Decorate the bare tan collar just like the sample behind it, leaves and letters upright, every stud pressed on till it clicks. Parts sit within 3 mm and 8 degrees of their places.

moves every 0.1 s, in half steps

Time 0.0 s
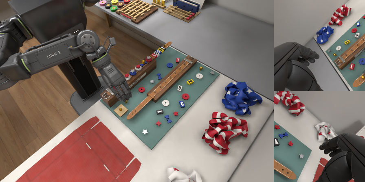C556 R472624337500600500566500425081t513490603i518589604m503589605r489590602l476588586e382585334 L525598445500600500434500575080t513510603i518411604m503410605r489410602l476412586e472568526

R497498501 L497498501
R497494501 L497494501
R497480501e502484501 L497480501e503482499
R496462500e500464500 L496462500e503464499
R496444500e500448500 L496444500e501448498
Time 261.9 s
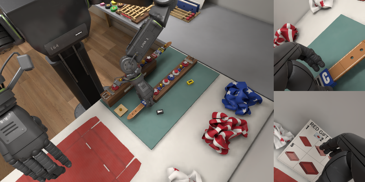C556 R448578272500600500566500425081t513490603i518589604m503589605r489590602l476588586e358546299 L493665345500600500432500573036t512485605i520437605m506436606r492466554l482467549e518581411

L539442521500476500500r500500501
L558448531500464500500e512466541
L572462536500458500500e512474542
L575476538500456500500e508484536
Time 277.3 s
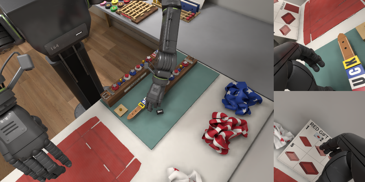C556 R448578273500600500566500425081t513490603i518589604m503589605r489590602l476588586e358546299 L501658338501600501547499588036t512485605i520436606m506436606r492466555l482467550e521579421

L513500498499548502500
L513500498500548500500
L514500496498548499500
L514502496498546499500
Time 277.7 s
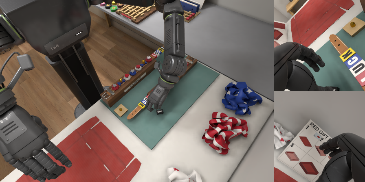C556 R448578273500600500566500425081t513490603i518589604m503589605r489590602l476588586e358546299 L504658337500600500573500569036t512485605i520436606m506436606r492466555l482467550e520586420

L514502496500546500500e486520459
L513502498500546500500e484516453
L514502496500548500500
L514504496500548500500
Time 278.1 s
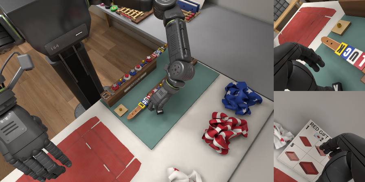C556 R448578273500600500566500425081t513490603i518589604m503589605r489590602l476588586e358546299 L506659336500600500589500546036t512485605i520436606m506436606r492466555l482467550e518589413

L514506496500546500500
L513508498500542500500
L510510498501534498500
L507514499501524498500
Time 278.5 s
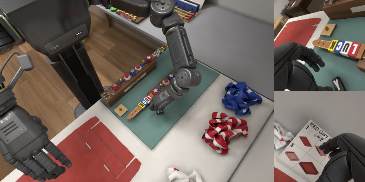C556 R448578272500600500566500425081t513490603i518589604m503589605r489590602l476588586e358546299 L509660335499600500597501522036t512485605i520436606m506436606r492466555l482467550e514593405

L502510501499514497500
L499506502
hold
L499500502500500500500
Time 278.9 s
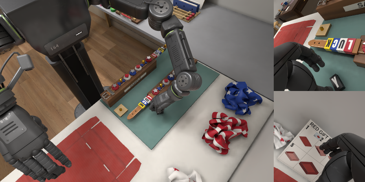C556 R448578273500600500566500425081t513490603i518589604m503589605r489590602l476588586e358546299 L509662335500600500599500516036t512485605i520436606m506436606r492466555l482467550e513594403

L499498502
hold
hold
L500516504t500501500i500499500m500499500
L500534504
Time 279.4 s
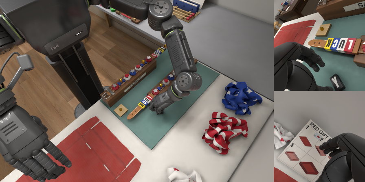C556 R448578272500600500566500425081t513490603i518589604m503589605r489590602l476588586e358546299 L509662335500600500599500516037t512486605i520436606m506436606r492466555l482467550e513594403

L500548504
L499550502
L499544502
L499534502e484516483
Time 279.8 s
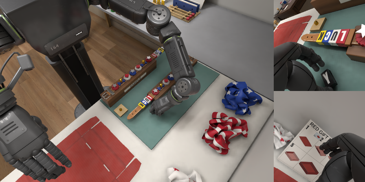C556 R448578272500600500566500425081t513490603i518589604m503589605r489590602l476588586e358546299 L509670335500600500599500516038t512486605i520435606m506435606r492466555l482467550e510599401

L498520504
hold
hold
hold
Lt500497500i500504500m500503500
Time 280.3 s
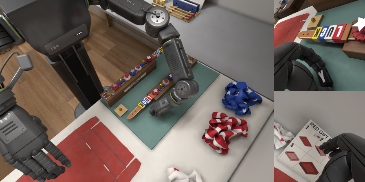C556 R448578273500600500566500425081t513490603i518589604m503589605r489590602l476588586e358546299 L509673335500600500599500516038t512486605i520435606m505435606r492466555l482467550e510600400

Lt500494500i500506500m500506500
hold
Lt500495500i500506500m500506500
Lt501500500i500506500m500506500
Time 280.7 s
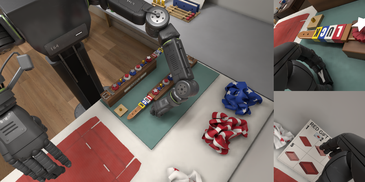C556 R448578272500600500566500425081t513490603i518589604m503589605r489590602l476588586e358546299 L509673335500600500599500516029t512482605i520440606m505440606r492466555l482467550e510600400

Lt500496499i499503499m500502499
Lt501490498i499503499m500503498r500500498l501500499
Lt501484497i499504499m500503498l501500498
Lt501486497i499505499m500504498r500500497
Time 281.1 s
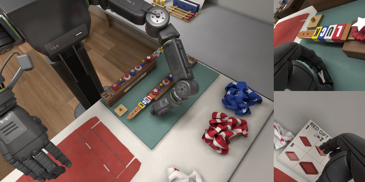C556 R448578272500600500566500425081t513490603i518589604m503589605r489590602l476588586e358546299 L509673335500600500599500516027t513481604i520442606m506441605r492466554l482467549e510600400

Li499506498m499506498l501500498
Li499507498r500500498l501500498
Lr500500498
hold
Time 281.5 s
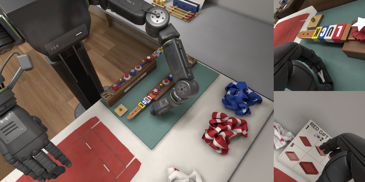C556 R448578272500600500566500425081t513490603i518589604m503589605r489590602l476588586e358546299 L509673335500600500599500516026t512481604i520442605m505441605r492466551l483467547e510600400

Lr500500498l500500498
hold
hold
Lr500499498l500499498
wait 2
L498474504
L496448503t500488497r499499499l500499500
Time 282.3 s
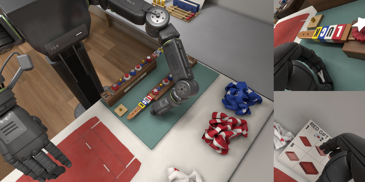C556 R448578272500600500566500425081t513490603i518589604m503589605r489590602l476588586e358546299 L509673335500600500599500516026t512481604i520442605m505441605r492466548l482466543e510600400

L493420501500494500500
L487412500500484500500
L481430497500472500500e526456532
L473456495500462500500
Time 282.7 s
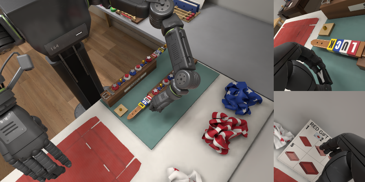C556 R448578273500600500566500425081t513490603i518589604m503589605r489590602l476588586e358546299 L508659335501600500597499524026t512481604i520442605m505441605r491465548l482465543e515592406

L470480493499454502500
L468492492499452502500
L467498494499452502500
L467498494499452502500
